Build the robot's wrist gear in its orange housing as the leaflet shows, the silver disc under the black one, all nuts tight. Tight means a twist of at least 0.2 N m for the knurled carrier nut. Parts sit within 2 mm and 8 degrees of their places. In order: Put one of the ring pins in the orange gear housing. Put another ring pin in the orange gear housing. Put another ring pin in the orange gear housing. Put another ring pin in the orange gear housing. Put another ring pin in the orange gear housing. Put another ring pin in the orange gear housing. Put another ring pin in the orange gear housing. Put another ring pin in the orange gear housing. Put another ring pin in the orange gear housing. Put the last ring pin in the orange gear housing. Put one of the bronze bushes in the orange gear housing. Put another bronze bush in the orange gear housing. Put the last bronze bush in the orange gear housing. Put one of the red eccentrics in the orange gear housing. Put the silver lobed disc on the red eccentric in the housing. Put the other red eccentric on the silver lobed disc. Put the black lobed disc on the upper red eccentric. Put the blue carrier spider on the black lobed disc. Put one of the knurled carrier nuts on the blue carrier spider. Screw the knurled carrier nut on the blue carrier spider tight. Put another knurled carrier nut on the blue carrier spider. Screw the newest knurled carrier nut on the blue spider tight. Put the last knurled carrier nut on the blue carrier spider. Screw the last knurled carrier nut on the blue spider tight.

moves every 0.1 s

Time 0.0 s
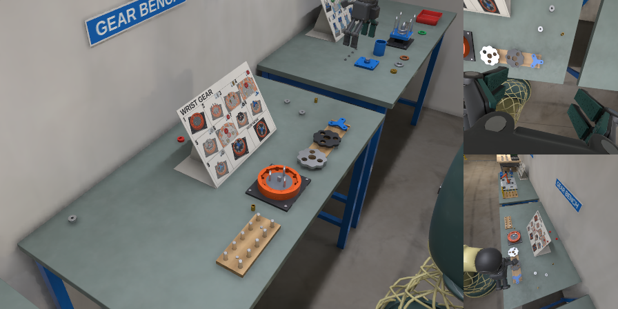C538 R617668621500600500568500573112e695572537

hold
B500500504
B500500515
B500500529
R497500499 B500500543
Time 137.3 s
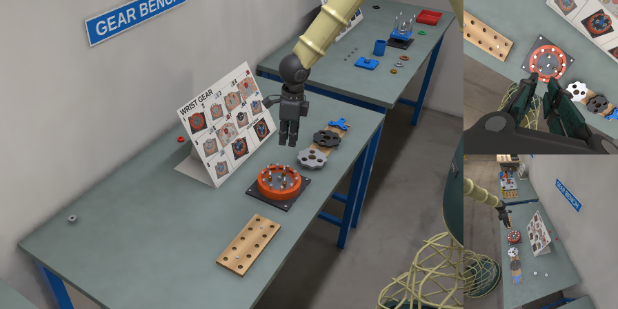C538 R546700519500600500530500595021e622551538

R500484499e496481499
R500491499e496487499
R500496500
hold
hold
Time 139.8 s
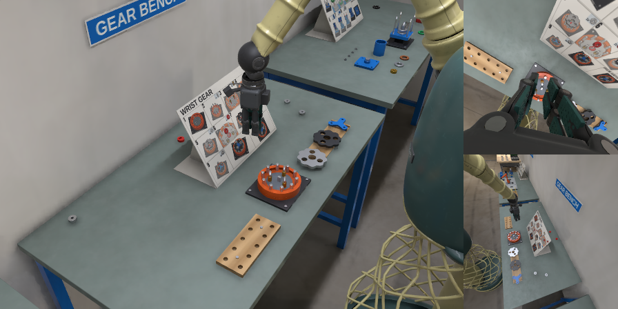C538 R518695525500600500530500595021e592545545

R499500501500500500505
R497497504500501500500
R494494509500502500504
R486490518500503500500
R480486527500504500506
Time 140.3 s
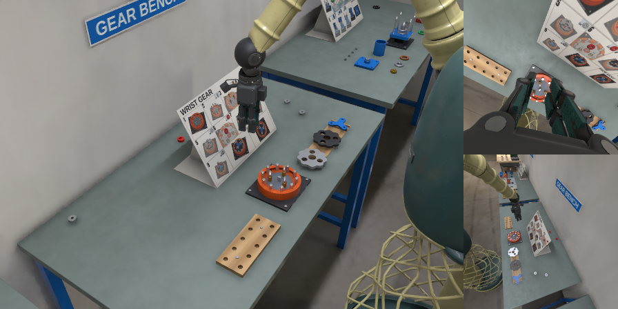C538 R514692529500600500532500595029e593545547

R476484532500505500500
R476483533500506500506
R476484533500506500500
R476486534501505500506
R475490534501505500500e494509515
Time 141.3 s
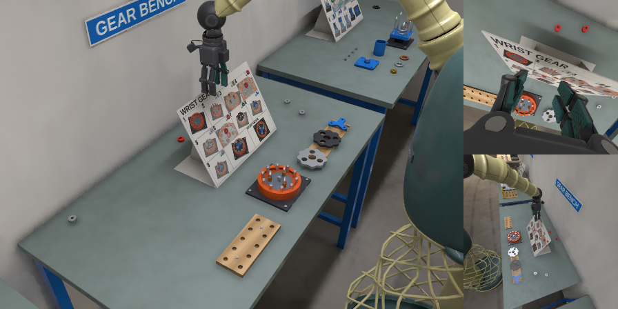C538 R487681568501600500552500585059e587556564

R474501535500506500500
R474501536500505501505
R474501536501505501500e485522514
R474501535501506501506
R474501534501506500500
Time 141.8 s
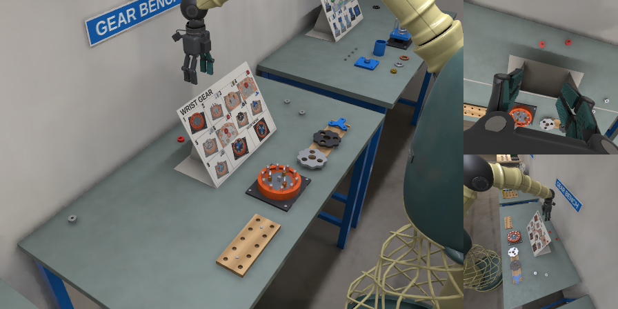C538 R473681587501600500561500579076e578568571

R474501533500506500503
R478501529500505501500
R483501524501504501500
R489500516
R493500508501501501500
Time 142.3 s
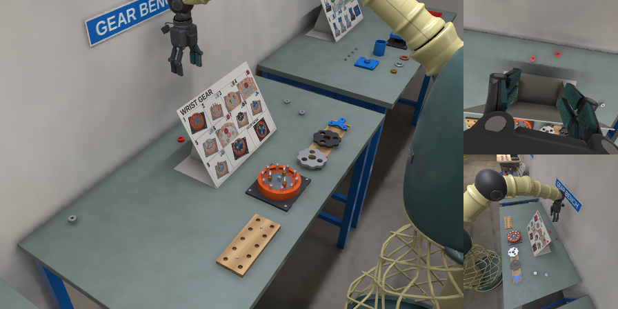C538 R462682602501600500567499574079e570579575

R497500503
R500499501500501500504
hold
hold
R500500499500500500497
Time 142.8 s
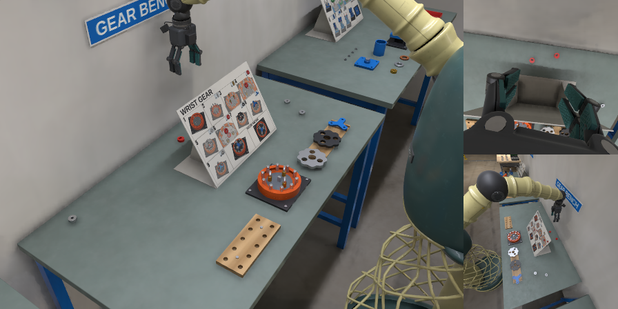C538 R462682603501600500568500573083e570580575

hold
hold
hold
R498503499500502500500
R496509498500505500496
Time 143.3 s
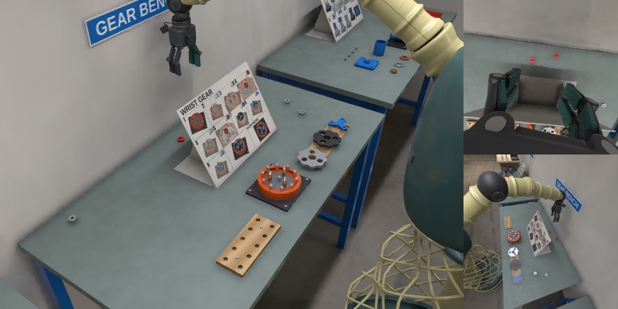C538 R461683603501600500570500572077e569580575

R493518496501510500500
R490525495501514500497
R488529495500515500500
R488530495500516501497
R490530496500517501500
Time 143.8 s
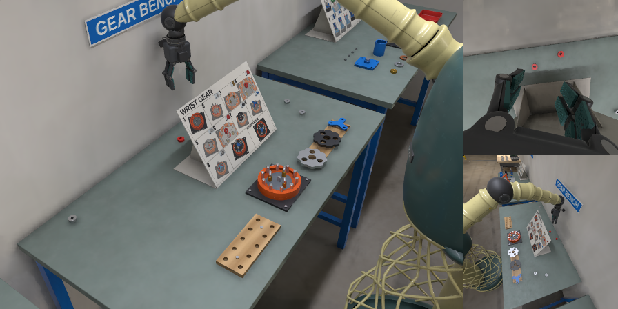C538 R456698601501600500586499550070e561589571

R492530496500517500496
R494531496500517500500e488519496
R496531497501517501496
R499530499501516501500
R501530500500516500496
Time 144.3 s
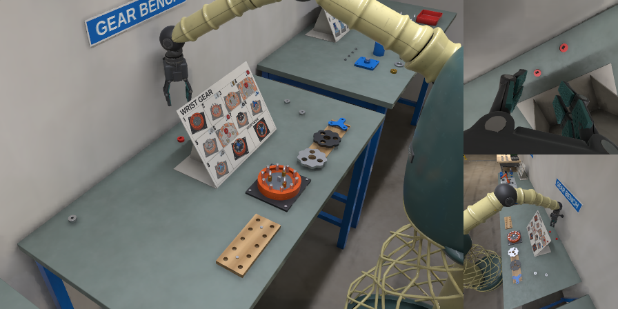C538 R453715600501600500598499521058e554599567

R501531500500517500500
R500532500500517500495
R500531499500517501500
R501531500501516501496
R501532500501515500500
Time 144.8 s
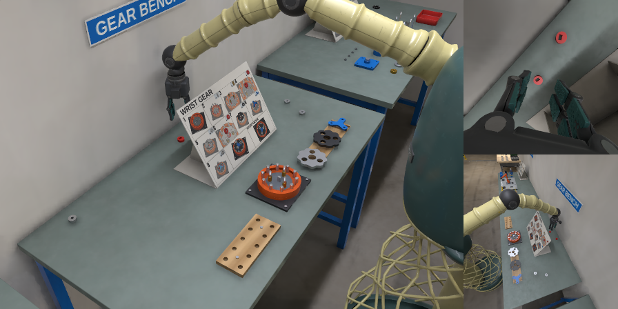C538 R453732600501600500599499489048e549609565

R501533499500513500500
R500530500500509500500
R500523500
R500515499
R500509499500500501503
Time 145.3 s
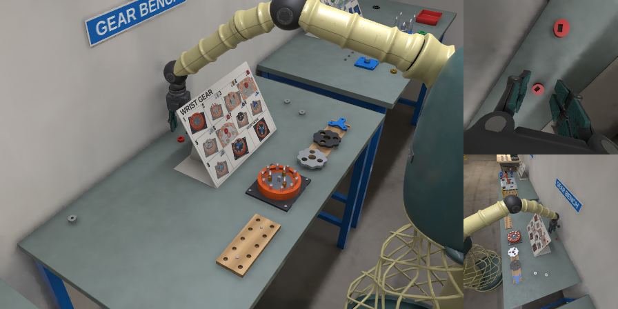C538 R453745600501600500598499478048e545619564

R500504499500500501503
R500501499500500500503
R500499500500500500496
R500499500
hold
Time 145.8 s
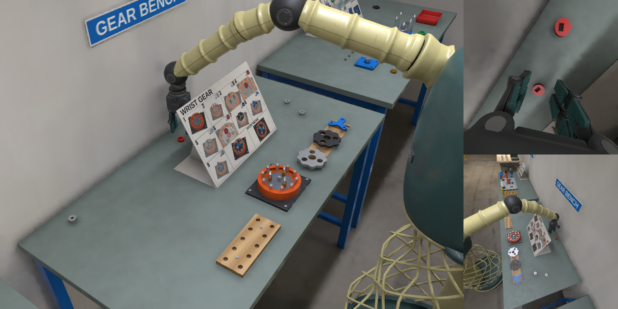C538 R453746600500600500597500478047e545619564

hold
hold
R501501499500500500496
R501503499
R501505500
R500506500
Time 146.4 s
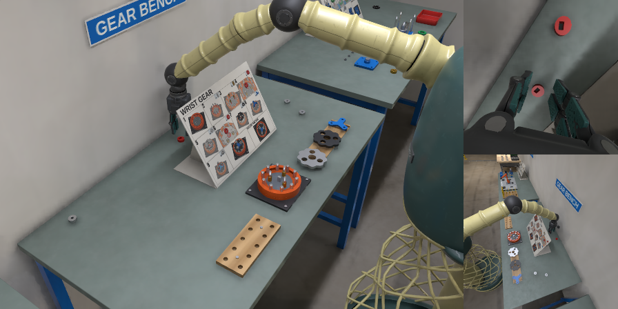C538 R454748600500600500597500478043e545620564

R500506500
R500505500
R500504499
R501504499
R501505499
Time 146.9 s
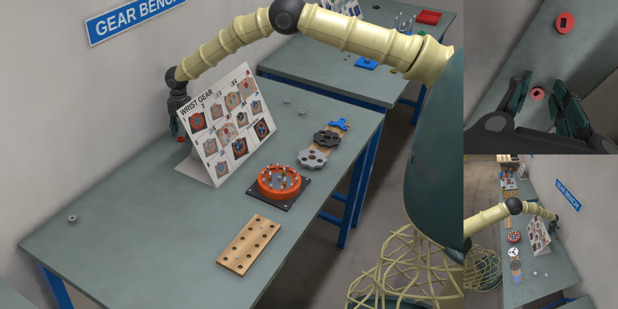C538 R454751600500600500597500478043e545622564

R500506500
R500505500
R500505500
R501504500
R501503499
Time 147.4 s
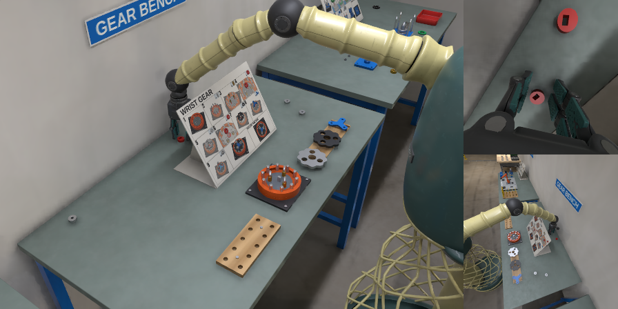C538 R454754600500600500597500478043e544625565

R500502499
hold
hold
R500499500500500500492
hold
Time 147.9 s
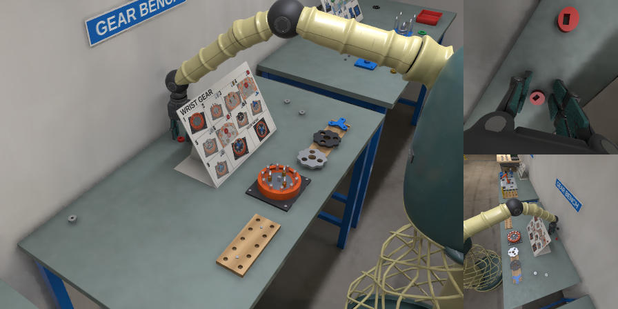C538 R454754600500600500597500478036e544625565

hold
hold
R500500500500500500495
hold
hold
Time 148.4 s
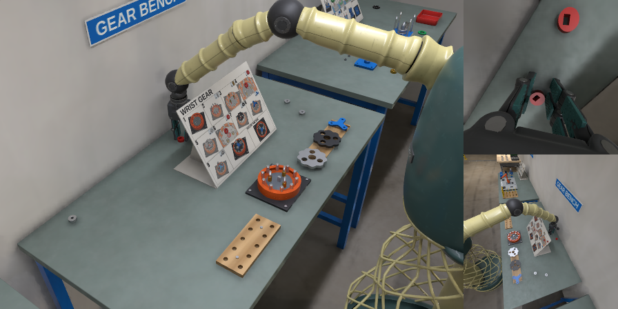C538 R454754600501600500597499478030e544625565

R500499499500500500495
hold
R500499499500500500493
hold
hold
hold
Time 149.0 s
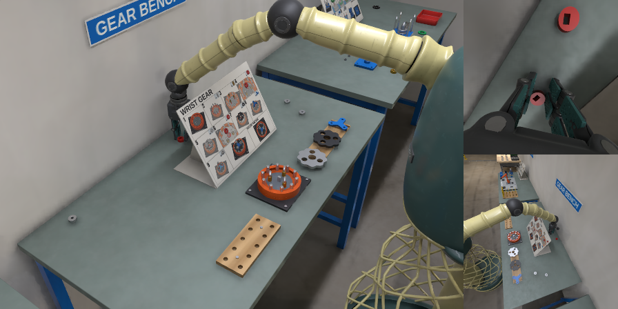C538 R454754600501600500597499478027e544625565

R501494500500498500500
R501485500500496500500
R500471499500494500500e507478503
R501460499500492500500
R501453500500490500500
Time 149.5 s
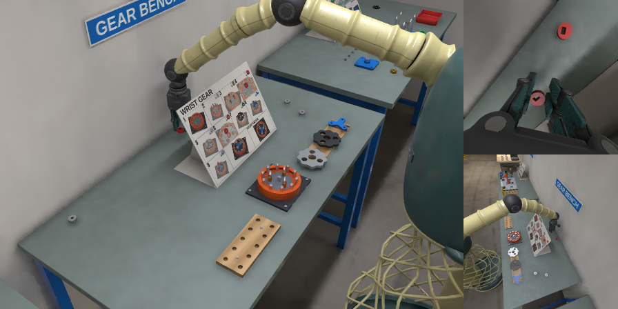C538 R454740600500600500599500489027e547616566

R501452500500489499500
R500452500500489499500
R499452500500489500500
R500451500500489500500
R500451500500489499500e513476504
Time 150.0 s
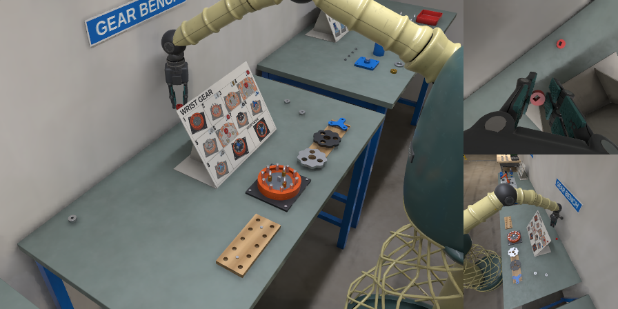C538 R454714600500600500600500510027e553599566

R500451500500489499500
R499452500500490499500
R500453500500490500500
R502453499500489500500
R507454494500487500500
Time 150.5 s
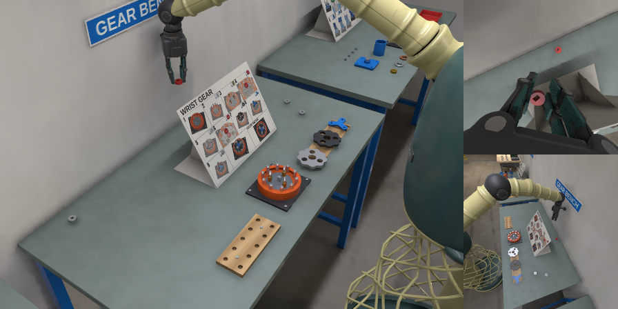C538 R454688600500600501595500530027e560587567

R514459487500485499500
R524471477499485499500
R531483470499485500500
R535493468500486500500e528467497
R536499467500486499500
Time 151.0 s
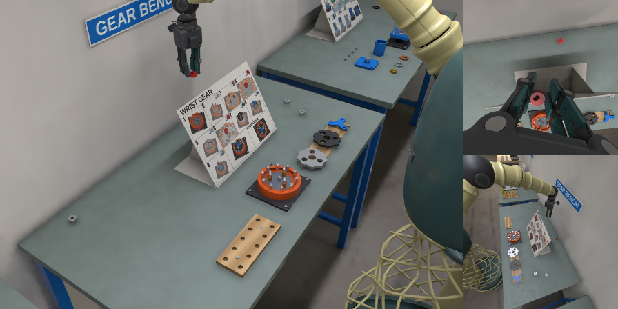C538 R469677586500600501583500556027e574568564

R536502467500486499500
R535502468500487499500
R535501466499487499500
R535501467499487499500
R536503468499487499500e522481498
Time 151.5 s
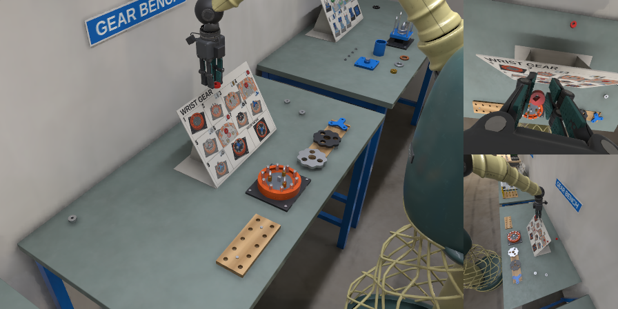C538 R488678568500600501567500575027e587554561

R535505468500487499500
R535509469500487499500
R534514469499488499500e514490499
R533521472499488500500
R530525475500488500500
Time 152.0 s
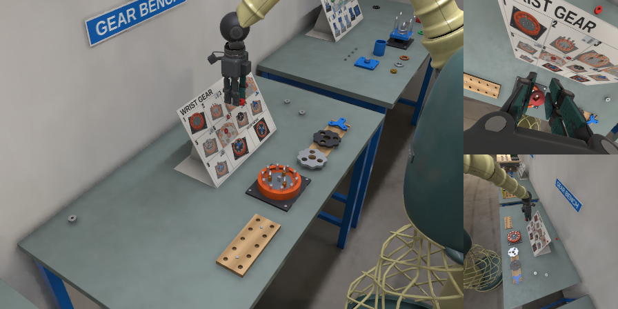C538 R507686552500600500547500588027e595547559

R529529477500489499500
R527530477500490499500
R527531478499490500500e493504498
R528531478499489500500
R528531478500489500500
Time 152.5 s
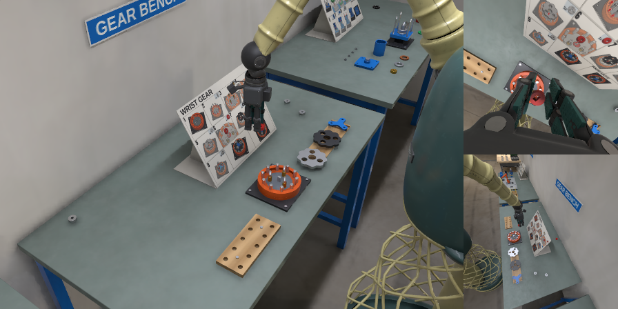C538 R522704540500600500528500596027e592548555

R528531477500490500500
R527531476500490500500
R527533478500490500500e481510485
R524536482499491500500
R519538485499493500500
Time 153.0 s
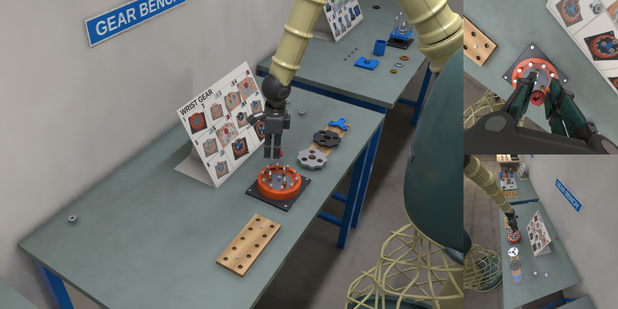C538 R536722528500600500510500600027e582553546

R510536491500496500500
R503530496
R501520499
R501512501500500500500
R500505501
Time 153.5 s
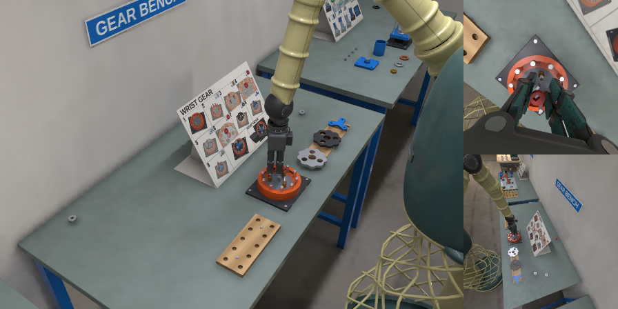C538 R538735527500600500508500600027e571562539

hold
hold
hold
R501500500
R501502500
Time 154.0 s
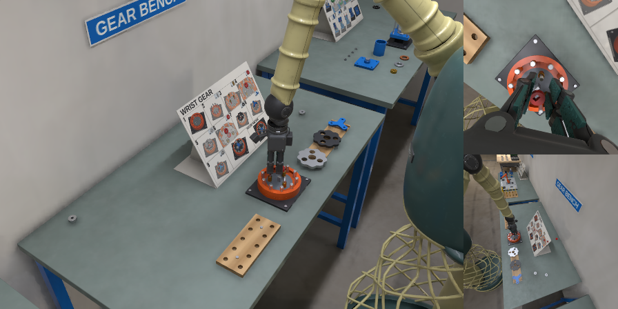C538 R538735527500600500508500600027e570562538

R501504500
R500505500
R500505500
R500505500
R501505500
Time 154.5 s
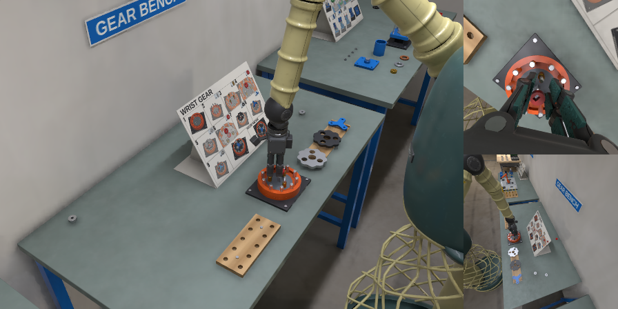C538 R538738527500600500508500600027e568564537

R501505500
R500506500
R500506500
R500505500
R500504499
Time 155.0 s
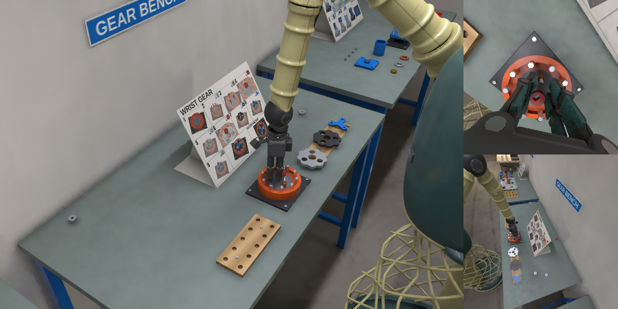C538 R538741527500600500508500600027e566566536

R501503499
R500503500
R500503500
R500503500
R501504500
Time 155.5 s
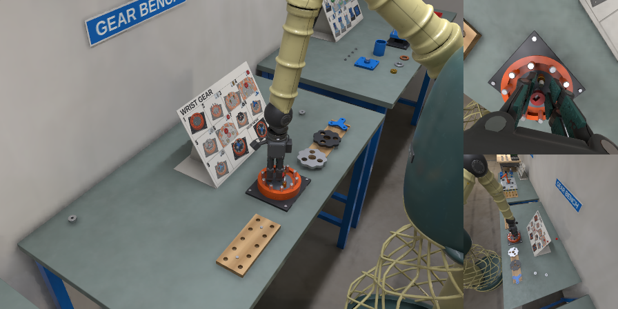C538 R538742527500600500508500600027e565568536

R501507500
R500500500
hold
hold
hold
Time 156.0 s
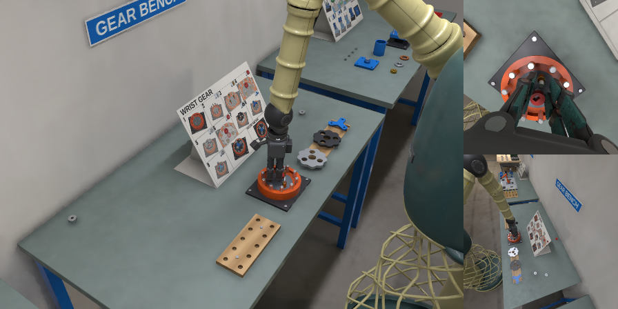C538 R538742527500600500508500600027e565568536

hold
hold
hold
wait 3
R500501500
R500502500
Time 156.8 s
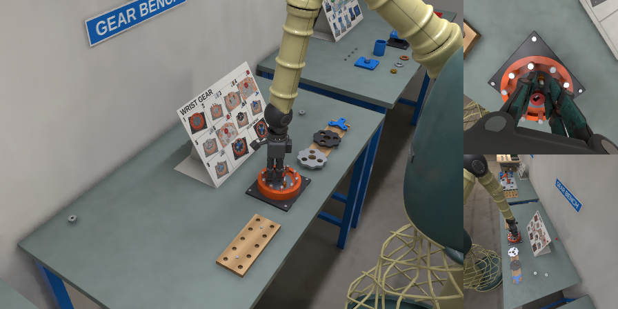C538 R538742527500600500508500600027e565568536

R500502500
R500503500
R500503500
R500504500
R500504500
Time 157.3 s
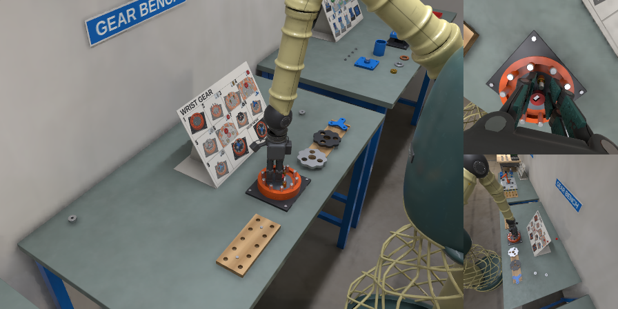C538 R538744527500600500508500600027e563569535

R500504500
R500504500
R501504500
R501503500
R501503500
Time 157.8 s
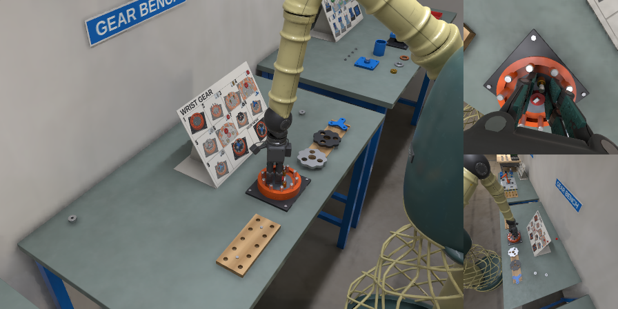C538 R538746527500600500508500600027e562571534

R500503500
hold
hold
R501500500500500500514
R501500500500500500505
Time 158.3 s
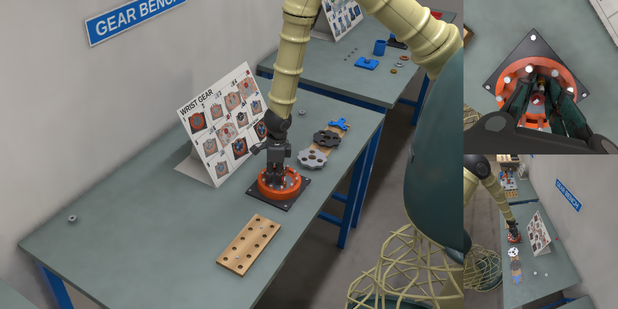C538 R538747527500600500508500600031e561571534

R500500500
hold
hold
hold
R500495500
R500489500
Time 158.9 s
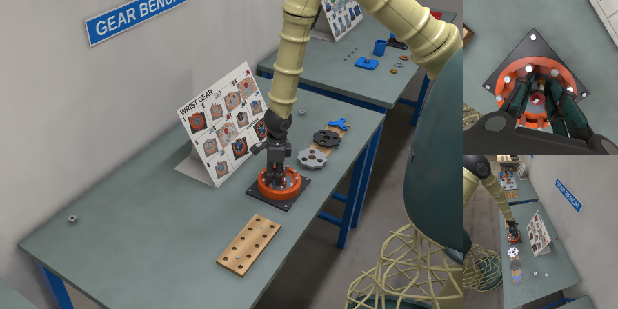C538 R538746527500600500508500600032e562571534

R500478500
R501470500500500500507
R506468503
R512473508500501500519
R519486516500502500500
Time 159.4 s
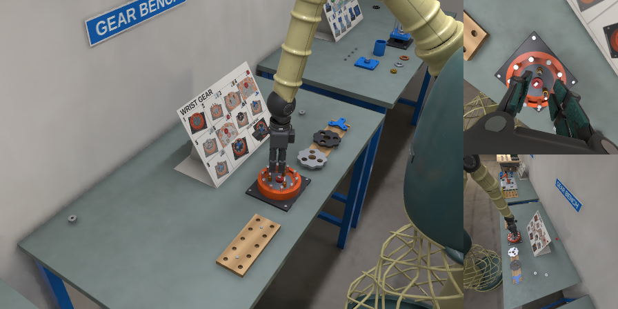C538 R540732529500600501508499600051e573559539

R526498521500502500522
R528504522500502500500
R528505522500503500522
R529505523500503499500
R529505523500502499520
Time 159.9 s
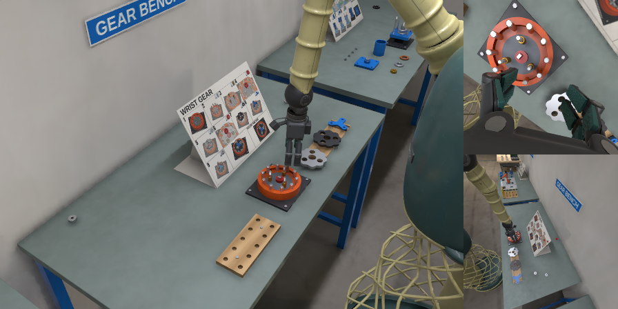C538 R555733541500600500513500599089e577557544

R528505524500502500500
R527506523501502500510
R525509523
R523512524
R522516523500501500503
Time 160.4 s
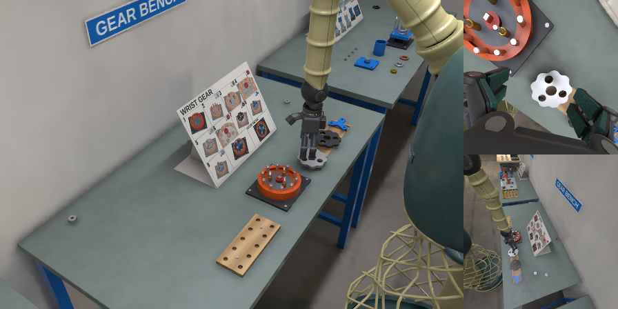C538 R570737554500600500515500599109e576560550

R520519521
R512521513
R505521505
R501516501e480518489
R500509500
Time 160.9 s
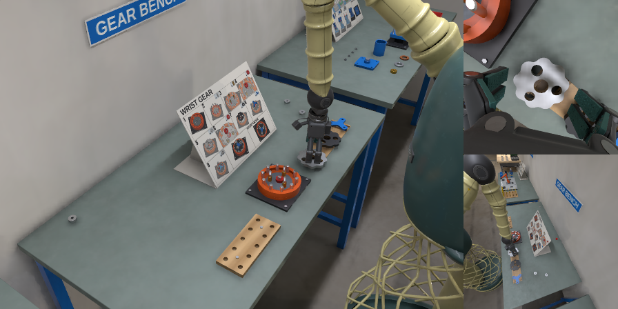C538 R575748560500600500516500599112e566571552

R500504499
R501501499
hold
hold
R500500500
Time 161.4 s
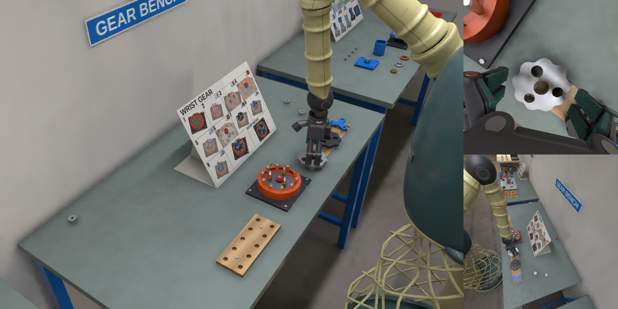C538 R576749560500600500516500599112e565572551

R500502500
R501505500
R500506500
R500505500
R500505500
